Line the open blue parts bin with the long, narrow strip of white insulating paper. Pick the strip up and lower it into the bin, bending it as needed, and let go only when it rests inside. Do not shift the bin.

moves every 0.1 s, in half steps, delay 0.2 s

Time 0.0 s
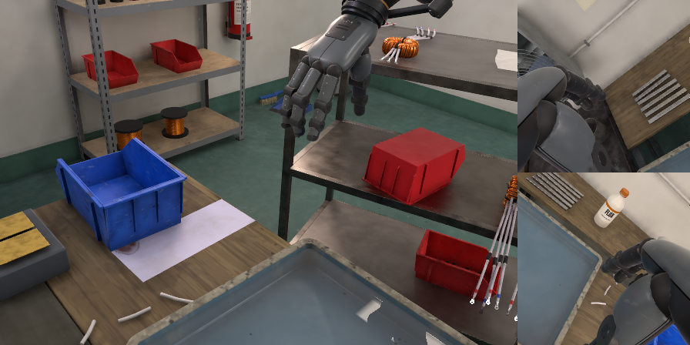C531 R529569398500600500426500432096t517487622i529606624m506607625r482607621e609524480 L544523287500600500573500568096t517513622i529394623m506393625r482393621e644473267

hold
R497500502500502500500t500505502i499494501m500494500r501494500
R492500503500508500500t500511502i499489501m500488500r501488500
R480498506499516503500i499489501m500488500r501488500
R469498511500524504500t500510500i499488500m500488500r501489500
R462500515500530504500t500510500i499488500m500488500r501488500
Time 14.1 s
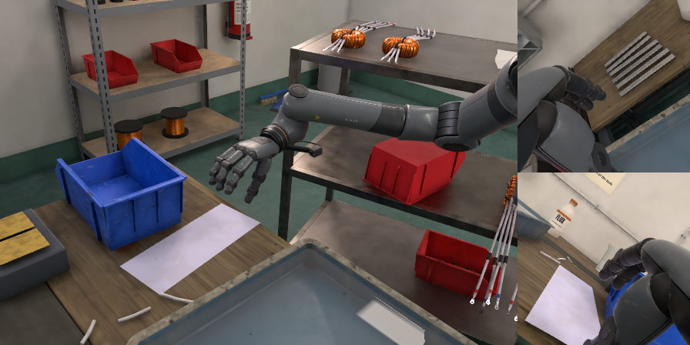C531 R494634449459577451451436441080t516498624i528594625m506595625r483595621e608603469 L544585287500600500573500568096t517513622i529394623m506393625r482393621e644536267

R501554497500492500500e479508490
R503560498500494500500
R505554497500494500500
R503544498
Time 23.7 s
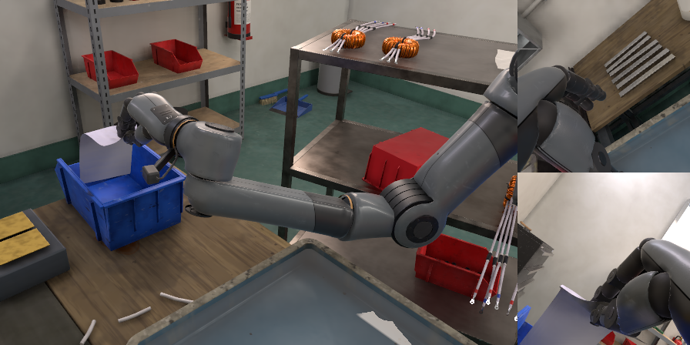C531 R446594432446565553455424547000t516540624i524551625m506548625r487548621e566614404 L544586287500600500574500568096t517513622i529394623m506393625r482393621e644536267

hold
R496496505501500502500
R490490514
R480484527504496502500
R469478537505494504500
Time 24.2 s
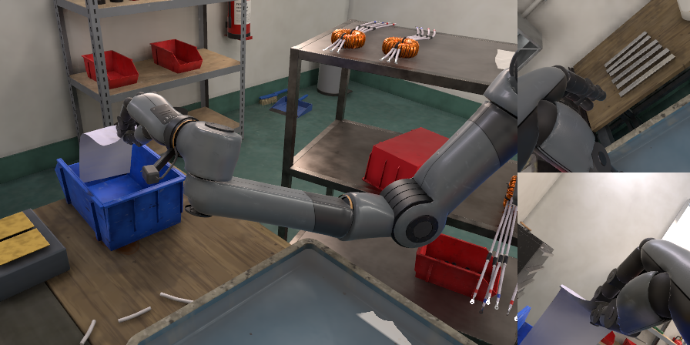C531 R445594432445564554455423546000t516540624i524551625m506548625r487548621e566613404 L544586287500600500574500568096t517513622i529394623m506393625r482393621e644536267

R461474546503494505500
R458474549503494505500
R459480550505496504500
R458488553503496505500
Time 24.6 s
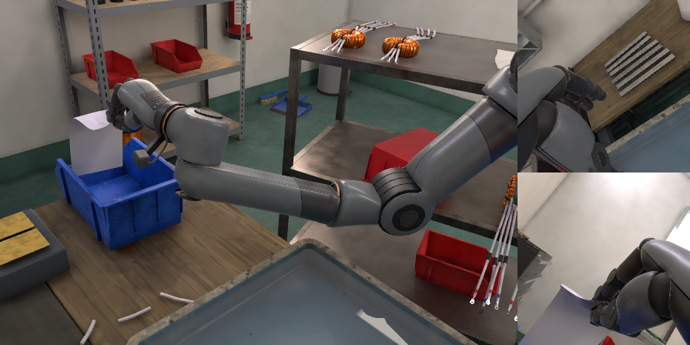C531 R439589440442561553456421543000t516540624i524551625m506548625r487548621e561610409 L544586287500600500574500568096t517513622i529394623m506393625r482393621e644536267

R459502550
R464516544
R480538525498500497500
R499560503494500494500
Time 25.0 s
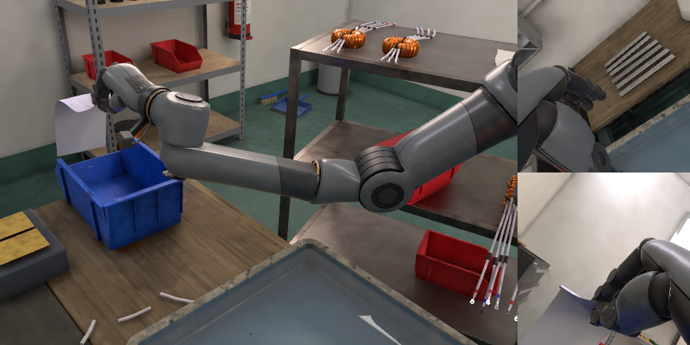C531 R429587451439559553457419540000t516540624i524551625m506548625r487548621e555604416 L544586287500600500574500568096t517513622i529394623m506393625r482393621e644536267

R513568487491500494500
R518566479489500490500
R522562474485500488500
R527560471481500486500
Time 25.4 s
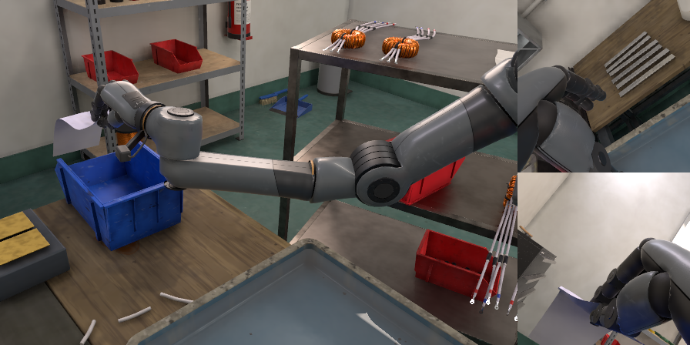C531 R428599453441563551454422543000t516540624i524551625m506548625r487548621e555604417 L544586287500600500574500568096t517513622i529394623m506393625r482393621e644536267

R527556468478500481500
R526550469474500478500
R522542474473500477500
R517538482473502477500
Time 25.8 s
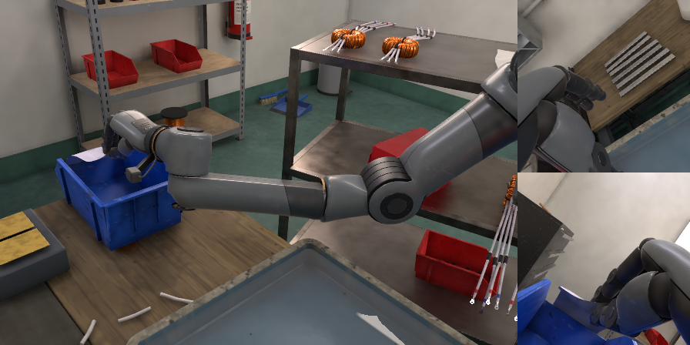C531 R433613446449575542446434553000t516540624i524551625m506549625r487548621e559608411 L544586287500600500573500568096t517513622i529394623m506393625r482393621e644536267

R514534484470502476500
R513534487470500476500
R511534488472500475500
R511534488472500475500
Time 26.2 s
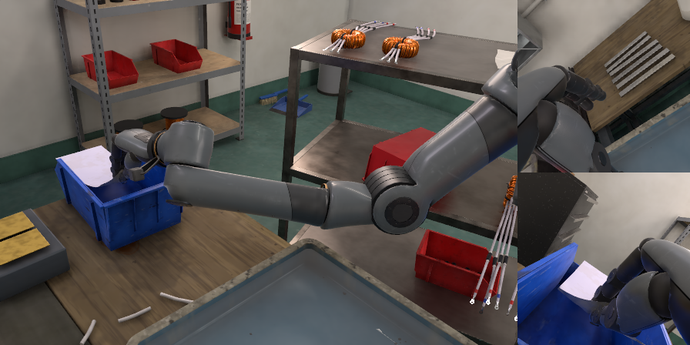C531 R438622441463590524437457565000t516540624i524551625m506549625r487548621e558607404 L544586287500600500573500568096t517513622i529394623m506393625r482393621e644536267

R509534487472500478500
R507536488472500478500
R506536491473500477500
R507530496476500477500
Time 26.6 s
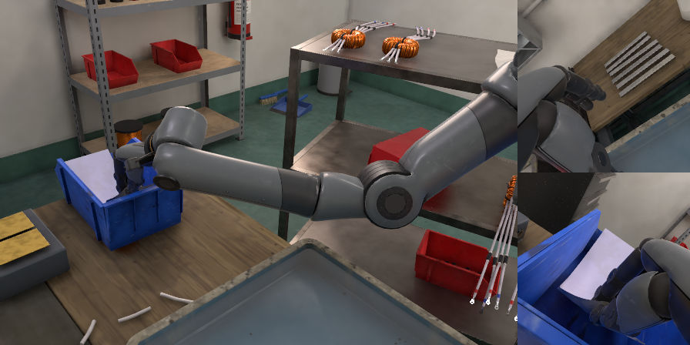C531 R441630438480598504431483571000t516540624i524551625m506549625r487548621e554602401 L544586287500600500574500568096t517513622i529394623m506393625r482393621e644536267

R505522497482500483500
R504512495487500491500
hold
R502500499499500498500
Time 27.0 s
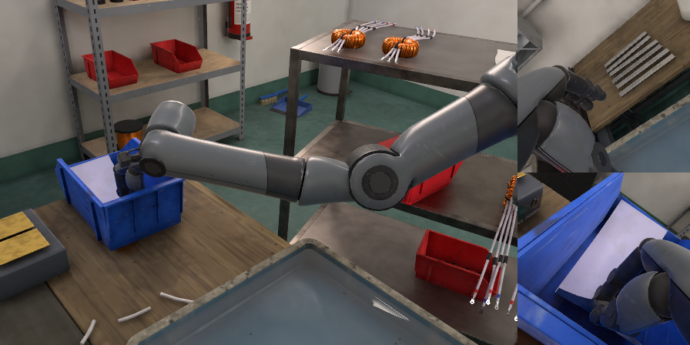C531 R442637436496599486431507572000t516540624i524551625m506549625r487548621e548595402 L544586287500600500574500568096t517513622i529394623m506393625r482393621e644536267

hold
hold
R497502507
R493504512t502512496i499491497
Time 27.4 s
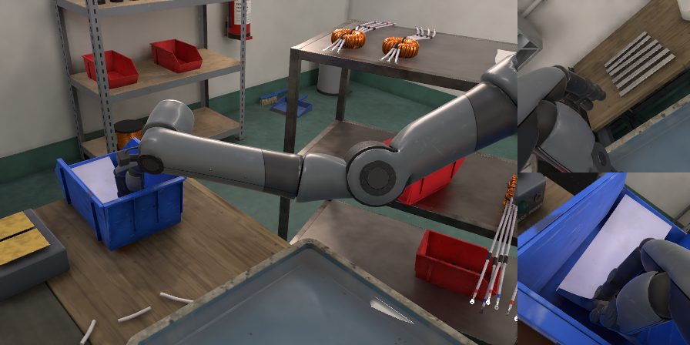C531 R443638435498599483431510571000t516540624i524551625m506549625r487548621e548594402 L544586287500600500573500568096t517513622i529394623m506393625r482393621e644536267

R495502510t501505497i500497499m500501499r500505500
Rt501493499i501512501m500513500r499511500
Rt500485500i502518500m500519500r498520500
Rt501484500i502519500m500517500r499515500
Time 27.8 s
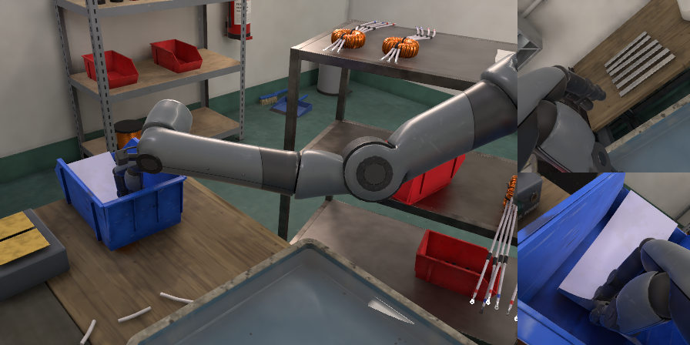C531 R442638437498599483431510571000t516540624i524551625m506549625r487549621e547593404 L544586287500600500573500568096t517513622i529394623m506393625r482393621e644536267

Rt500488500i501513499m500511500
Ri500505499r499506500
Rt500499500
hold
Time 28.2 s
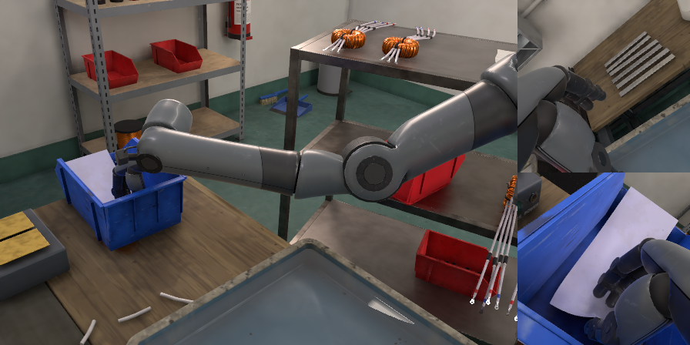C531 R442638437498599483431510571027t517525624i526569625m506568625r486566621e547593404 L544586287500600500573500568096t517513622i529394623m506393625r482393621e644536267

Rr500501500
R500498500
R501488497
R500472496
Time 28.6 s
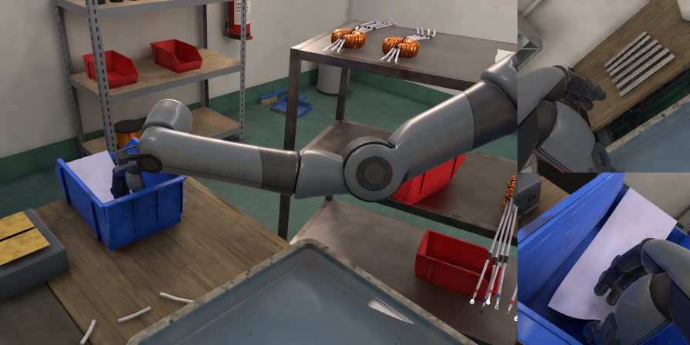C531 R442638437498599483431510571030t517524624i526570624m506570625r485570621e547593404 L544586287500600500574500568096t517513622i529394623m506393625r482393621e644536267

R501452497
R502436499e490482485
R500426500
R498422501t500497500i500502501m500503500r500502500
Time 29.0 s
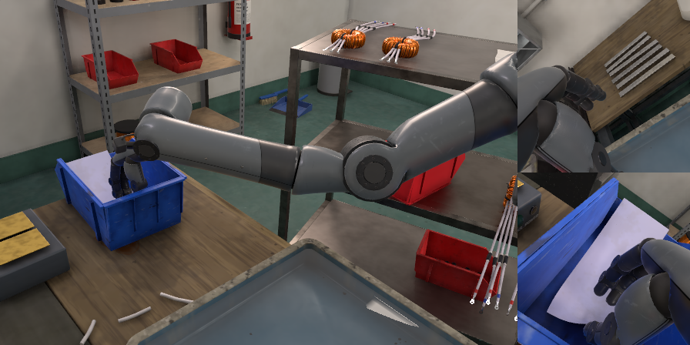C531 R442631436497599484431510571030t517524624i526570624m506570625r485570621e546592403 L544586287500600500574500568096t517513622i529394623m506393625r482393621e644536267

R502422499t500492500i501508501m500508500r499508500
R508424497t500486500i501513500m500513499r499513500
R522422498t500483500i502516500m500517500r499514500
R539424498t500482500i502517500m500518500r498517500
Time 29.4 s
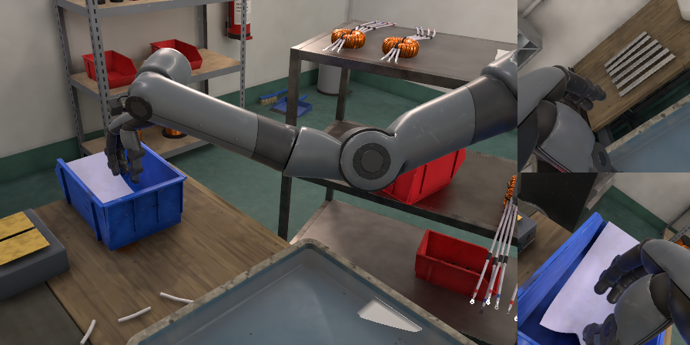C531 R442614436497599483431510571039t517519624i526575625m506575625r485575621e544587400 L544586287500600500573500568096t517513622i529394623m506393625r482393621e644536267

R559434495t500481500i501515500m500518500r498518500
R569448493t500482498i501514499m500518499r498518500
R558466494t500487498i501510499m500513500r499511500
R538480497i501507499m500508500r499508499
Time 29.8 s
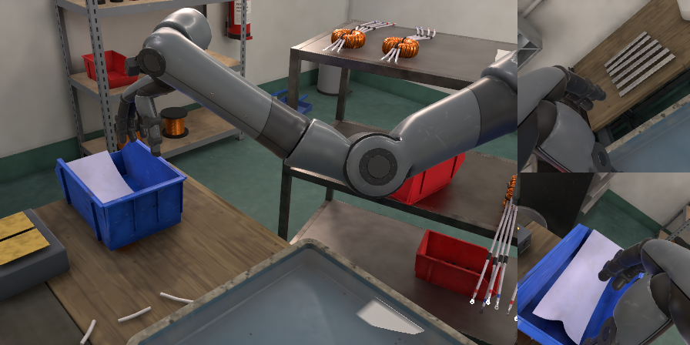C531 R452599435497599484431510572083t517496624i528595625m506596625r483596622e544587396 L544586287500600500574500568096t517513622i529394623m506393625r482393621e644536267

R519492500i501505499m500503500
hold
Rr500501500
hold
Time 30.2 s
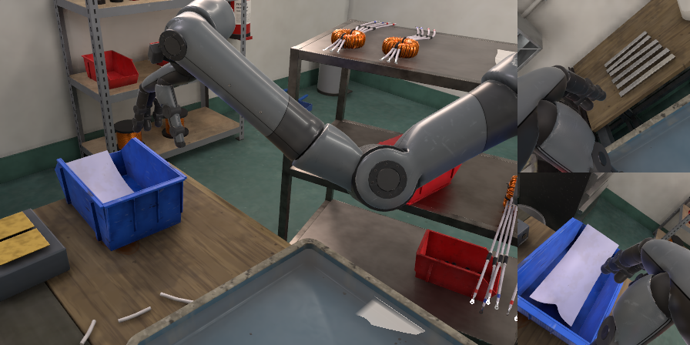C531 R459595435497599484431510572096t517487622i529605624m506607625r482606621e547590393 L544586287500600500574500568096t517513622i529394623m506393625r482393621e644536267

hold
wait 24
R489504502t500510502i500497501m500496500r500496500
R479512504503498498500t500515502i499491501m500490500r501490500
R462522508507496496500t500517501i499489501m500488500r501488500
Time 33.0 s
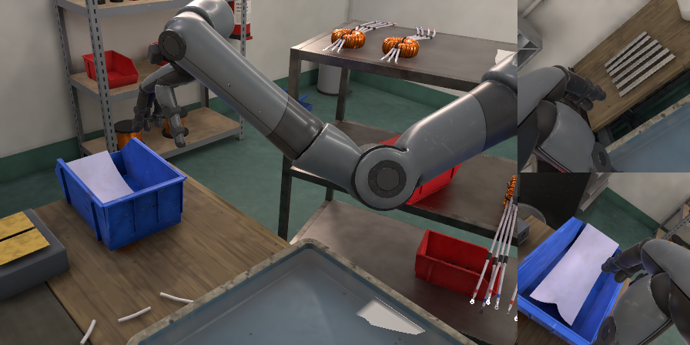C531 R459595435498599483431510571096t517487622i529606623m506607625r482607621e547590393 L544586287500600500574500568096t517513622i529394623m506393625r482393621e644536267

R449532509507494496500t500512500i499488500m500488500r501488500
R440538510506494494500t500510500i499489500m500488500r501488500
R438542511508492495500t500512500i499488500m500488500r501488500
R444548512509494496500t500516500i499488500m500488500r501488500
